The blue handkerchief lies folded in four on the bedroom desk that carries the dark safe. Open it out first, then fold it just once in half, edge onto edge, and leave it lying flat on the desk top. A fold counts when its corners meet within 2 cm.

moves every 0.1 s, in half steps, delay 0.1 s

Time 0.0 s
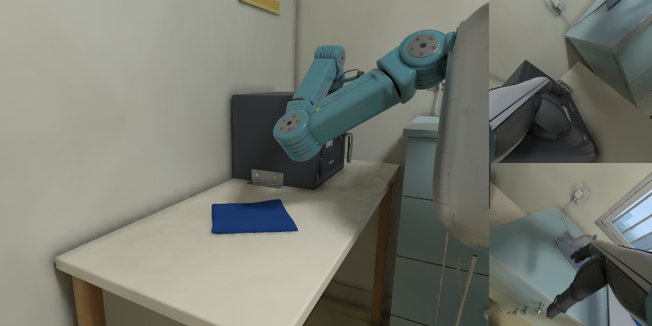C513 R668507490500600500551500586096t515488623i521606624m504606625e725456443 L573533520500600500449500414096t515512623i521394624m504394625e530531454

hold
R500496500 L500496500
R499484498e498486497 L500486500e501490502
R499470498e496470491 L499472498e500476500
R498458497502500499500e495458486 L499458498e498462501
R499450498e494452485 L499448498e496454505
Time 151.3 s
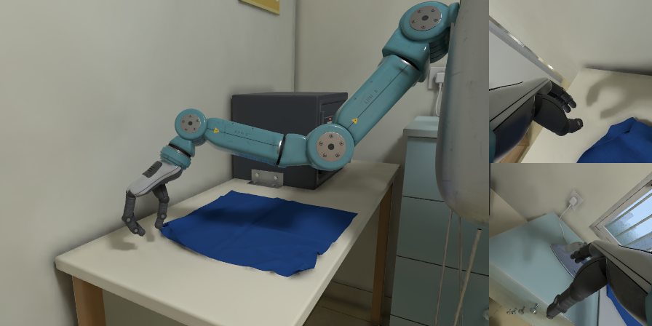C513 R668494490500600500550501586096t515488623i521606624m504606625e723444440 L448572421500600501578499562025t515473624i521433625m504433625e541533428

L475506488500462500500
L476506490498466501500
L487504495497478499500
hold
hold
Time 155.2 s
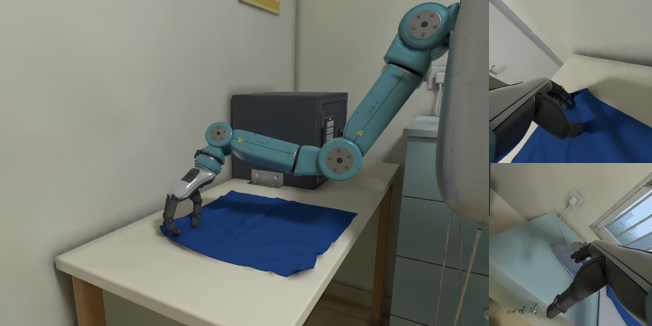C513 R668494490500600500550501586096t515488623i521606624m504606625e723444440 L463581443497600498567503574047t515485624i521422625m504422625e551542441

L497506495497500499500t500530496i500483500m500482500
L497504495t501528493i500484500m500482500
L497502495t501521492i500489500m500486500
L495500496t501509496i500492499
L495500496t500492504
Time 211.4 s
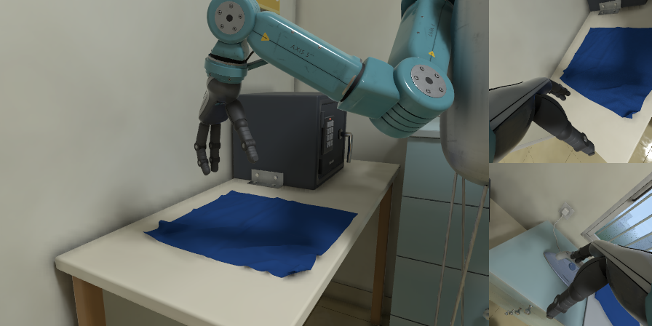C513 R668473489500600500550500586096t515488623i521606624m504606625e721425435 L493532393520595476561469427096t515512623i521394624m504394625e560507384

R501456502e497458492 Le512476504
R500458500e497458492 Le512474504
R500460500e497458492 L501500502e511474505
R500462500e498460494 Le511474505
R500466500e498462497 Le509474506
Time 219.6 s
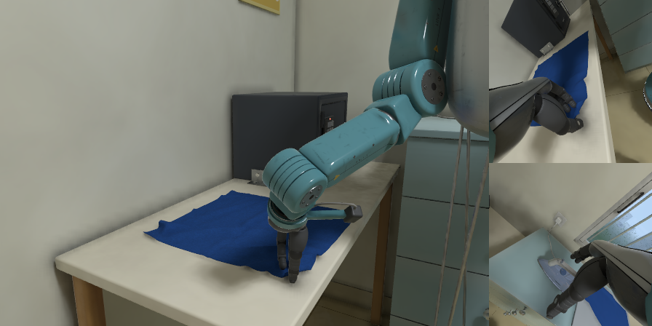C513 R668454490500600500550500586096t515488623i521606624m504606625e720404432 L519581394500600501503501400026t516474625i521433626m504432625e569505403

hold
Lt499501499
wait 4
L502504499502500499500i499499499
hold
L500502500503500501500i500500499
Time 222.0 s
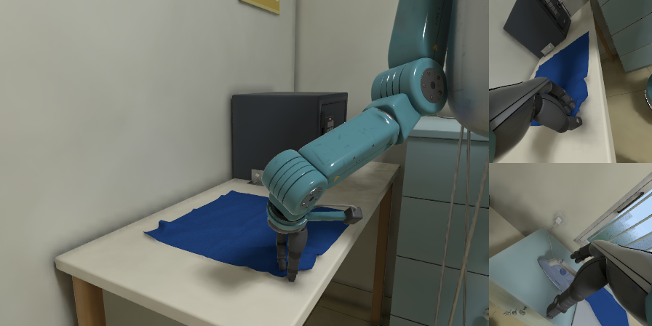C513 R668454490500600500550500586096t515488623i521606624m504606625e720404432 L519581394500600502503502400015t515469625i521439626m504438625e568505403

Lt500494500i500506500m500506500
L501504504t500493499i500506500m500505500
L501504504t500492499i500506500m500506500
Lt500492499i500506499m500506499
L501502502i500507499m500506500
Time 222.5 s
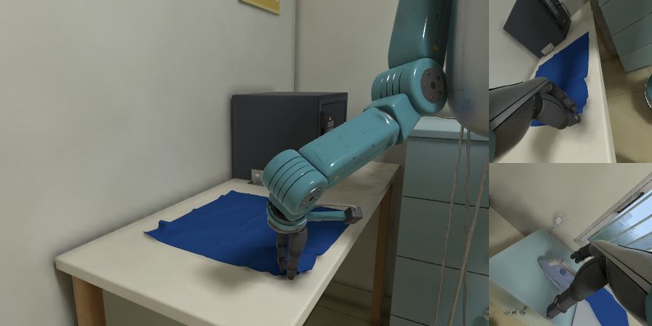C513 R668454490500600500550500586096t515488623i521606624m504606625e720404432 L519581394500600502503502400000t515462625i521447626m504447626e568505403

Lt500493500m500505500
Lm500504500
L500504500t500494498i500504499m500502499
Lt501489496i499508497m501504498
Lt501486494i499510496m501505497
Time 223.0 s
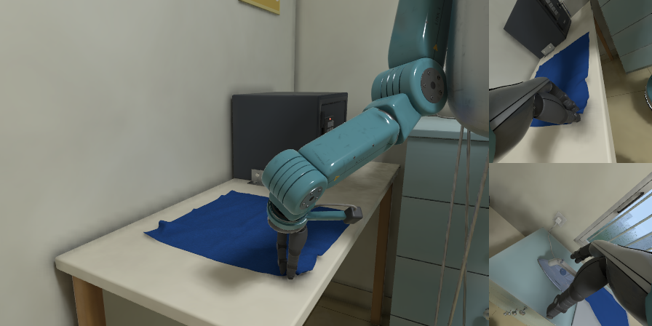C513 R668454490500600500550500586096t515488623i521606624m504606625e720404432 L519581394500600502503502400000t515461626i522448626m504451626e568505403

L501504502t501485494i499510496
Lt501485495
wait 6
L498498501
L499490506497504499500
L497480509494508499500e506508515
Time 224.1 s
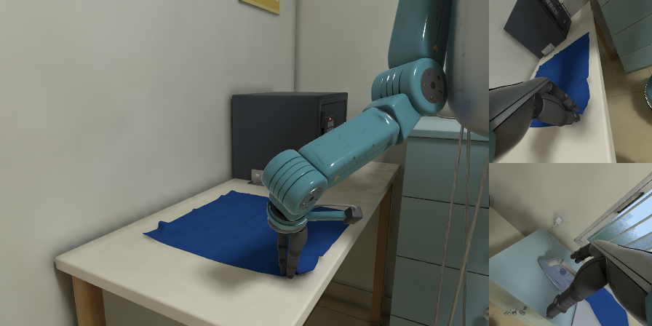C513 R668454490500600500550500586096t515488623i521606624m504606625e720404432 L518581394500600502503502400000t515460625i523449626m504452626e568505403

L496476512492510498500e506510520
L493474512493510500500e505508518
L497484507
L499494503
hold
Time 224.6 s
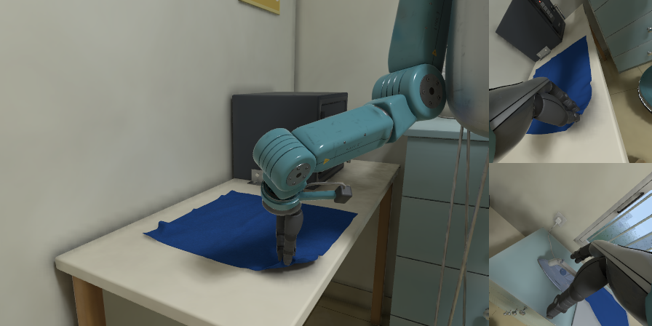C513 R668454490500600500550500586096t515488623i521606624m504606625e720404432 L518576396500600497496497400000t514460625i523449626m504452626e570507407

hold
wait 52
L498482518491514501500e506508523
L499466537484528501500e514514539
L498458550481534503500e518516544
L500460550481536503500e518514541
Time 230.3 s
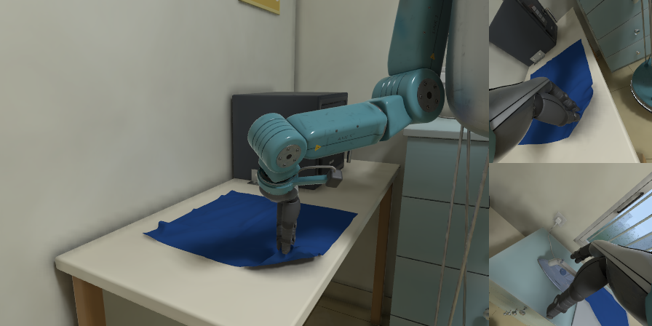C513 R668454490500600500550500586096t515488623i521606624m504606625e720404432 L517571401498599490484490402000t514460625i523449626m504451626e572508410

L505460554482536505500e521514546
L513464561482534505500e525514555
L521468570483534507500e533512567
L526472577482534510500e540510577
L531474578483534511500e547506579
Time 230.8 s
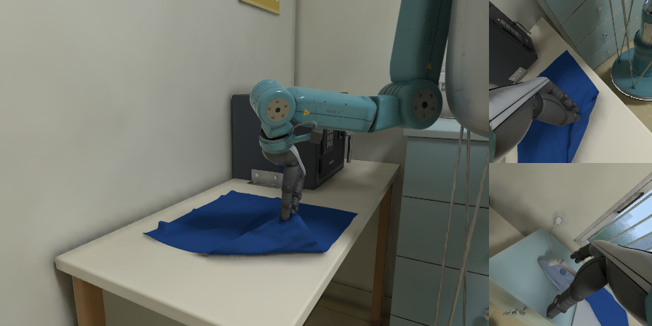C513 R668454490500600500550500586096t515488623i521606624m504606625e720404432 L520562416487596475456472415000t514460625i523449626m504451626e578512424

L534476578483534511500e551500579
L540482577484534508500e559494576
L546488575485534510500e567486573
L556498578486530512500e583476579
L567506578489526512500e596462585
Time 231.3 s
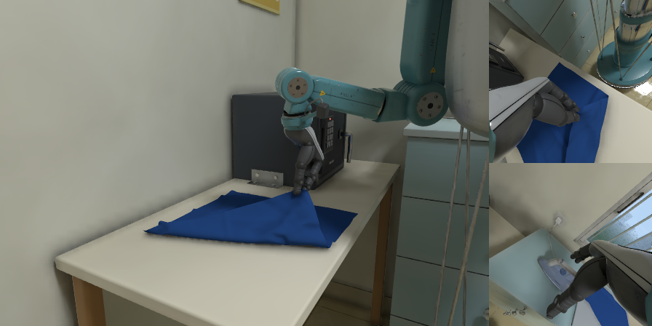C513 R668454490500600500550500586096t515488623i521606624m504606625e720404432 L530557435469590469437456436000t514459625i523450626m504451626e593511444

L575514575491524511500e602448583
L577518571491524511500e601436574
L575526565491522511500e591430566
L571534558491518508500e576428559
L563540549496512505500e551438550
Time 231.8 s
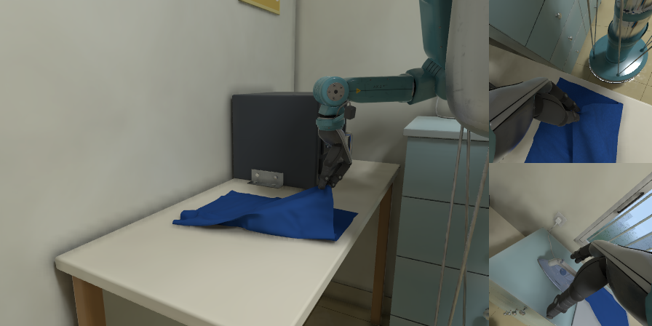C513 R668454490500600500550500586096t515488623i521606624m504606625e720404432 L548561453453583470431444455000t514459625i523450626m504451626e618497463

L552544542498508501500e529448543
L548548535500504500500e515456540
L544544533500504500500e508462536
L531528520e503478522
L513510508
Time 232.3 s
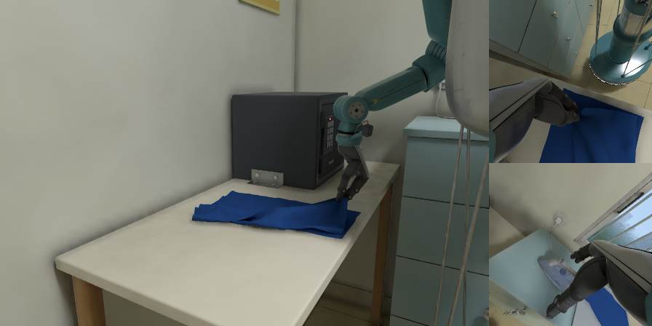C513 R668454490500600500550500586096t515488623i521606624m504606625e720404432 L561573463450582471429443460000t514459625i523450626m504451626e626484475

hold
hold
hold
L488468486500492500500e485478535
L475434471500484500500e466454567
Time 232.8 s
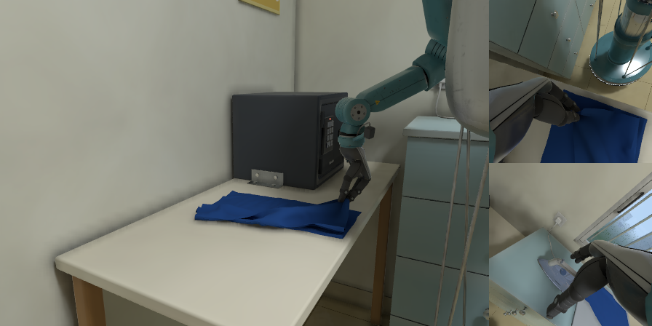C513 R668454490500600500550500586096t515488623i521606624m504606625e720404432 L562573463450582471429443460000t514459625i523450626m504451626e626483476

L474420465502478499500e450442580
L474422462500478500500e456458556
L476426461500480500500e470484527
L476428461500482500500e483506504
L474430462499482498500e489524491
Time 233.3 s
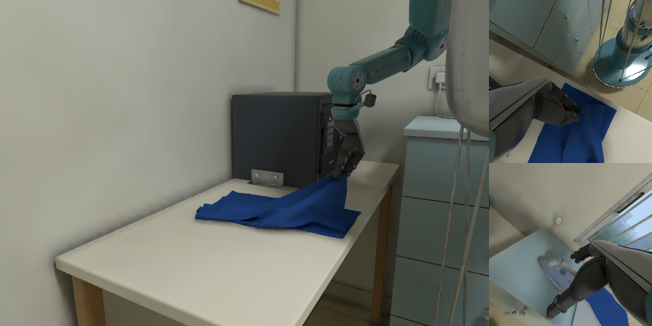C513 R668454490500600500550500586096t515488623i521606624m504606625e720404432 L555553454456582464437443447000t514459625i523450626m504451626e617473490

L474436465497482499500e489534483
L483460478498488501500e493526486
hold
hold
hold
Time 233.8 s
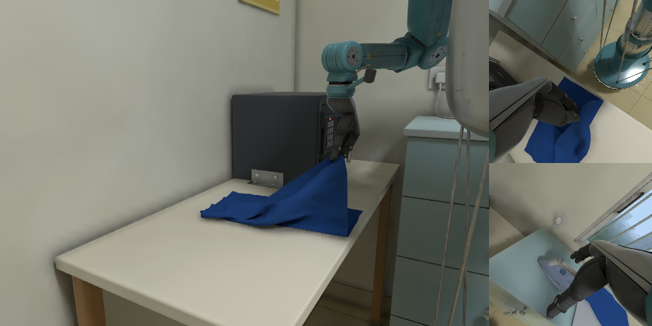C513 R668454490500600500550500586096t515488623i521606624m504606625e720404432 L551542448460582459443443441000t514459625i523450626m504451626e615479487

hold
hold
hold
L518520519498506501500e517472510
L534540540497512502500e531446520
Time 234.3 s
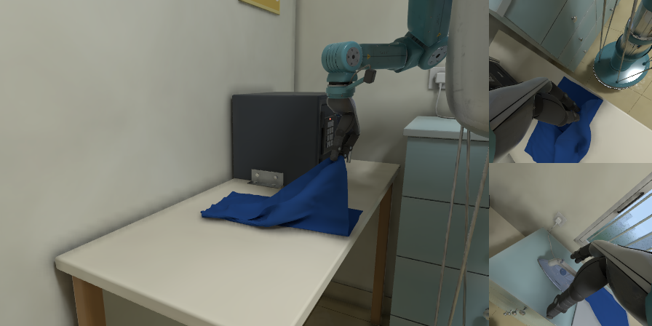C513 R668454490500600500550500586096t515488623i521606624m504606625e720404432 L551542448460582459443442442000t514459625i523450626m504451626e615479487

L545550552497514502500e533436521
L544550550498514504500e522442519
L539552546498514504500e512452518
L535552541498514504500e512472507
L533554538498514504500e524496489
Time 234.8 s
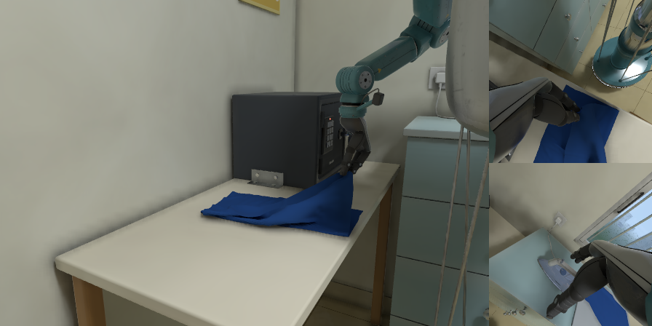C513 R668454490500600500550500586096t515488623i521606624m504606625e720404432 L562556460452580462438439451000t514459625i523450626m504451626e621465492

L532556536498512504500e529514475
L529554529497510502500e525520473
L525548526498510501500
L520546523500508500500
L519544521501508502500
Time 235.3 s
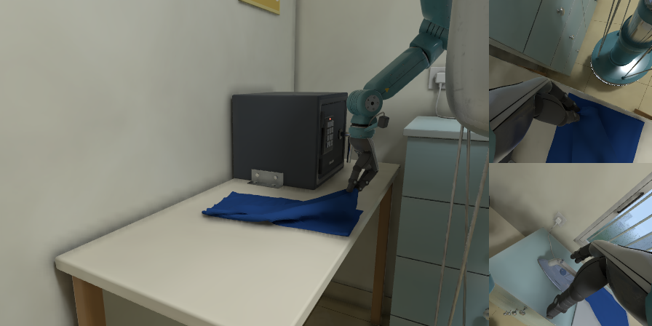C513 R668454490500600500550500586096t515488623i521606624m504606625e720404432 L569569468447577466435437459000t514459625i523450626m504451626e626467487

L518544519499508503500
L518542519
L511528512500504500500
hold
hold
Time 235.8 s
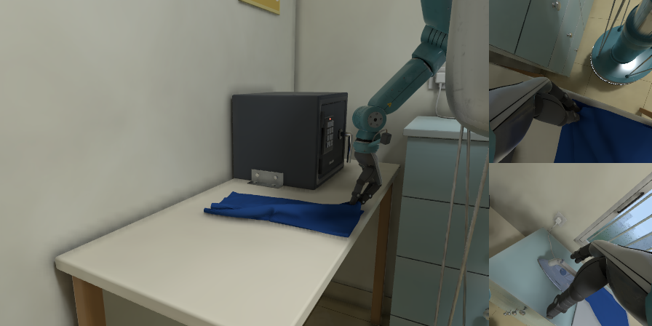C513 R668454490500600500550500586096t515488623i521606624m504606625e720404432 L572578473444577468433436462000t514459625i523450626m504451626e626472485

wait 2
Lt502489496i498507497m500503498
Lt502498498i498499499m500496499
Lt501508500i499488501m500487500
Lt501511500i500485501m500485500
Lt501512500i500488499m500488500
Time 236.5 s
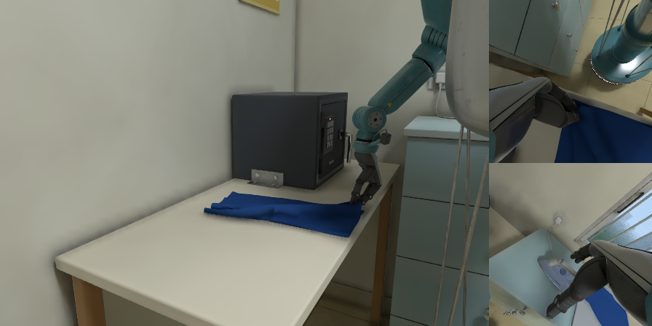C513 R668454490500600500550500586096t515488623i521606624m504606625e720404432 L572578473444577468433436462000t514460624i521446625m504447625e627472484

Lt500506500i500495499m500495500
hold
hold
Li500501500
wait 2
L514490510
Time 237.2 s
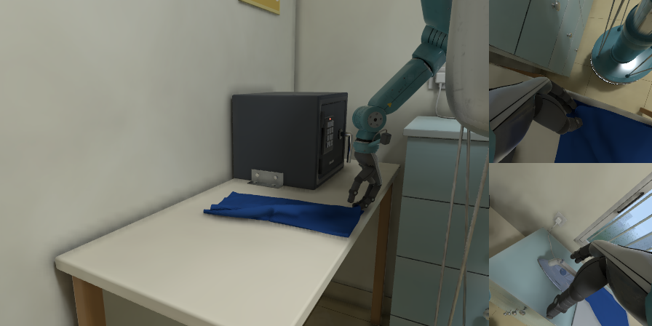C513 R668454490500600500550500586096t515488623i521606624m504606625e720404432 L572578473444577468433436462020t515471625i521436625m504435625e627472484

L525478522500498500500
L520462525502490496500
L506448523505480494500
L487438521508472490500
L476434519509468489500e462448547
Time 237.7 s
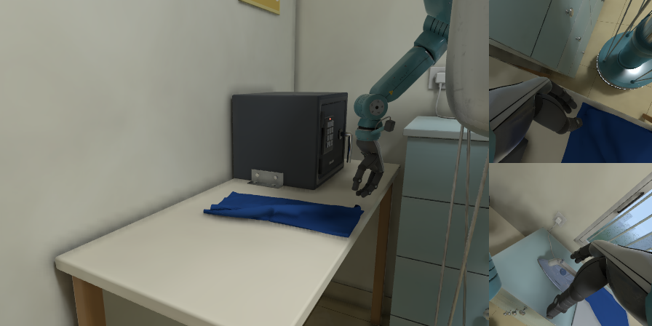C513 R668454490500600500550500586096t515488623i521606624m504606625e720404432 L576569478450579465435439454020t515471625i521436625m504435625e628464487

L462434511509466489500
L450436508508464490500e451468538
L433440504507464493500
L422444502508464494500
L413446501508464494500
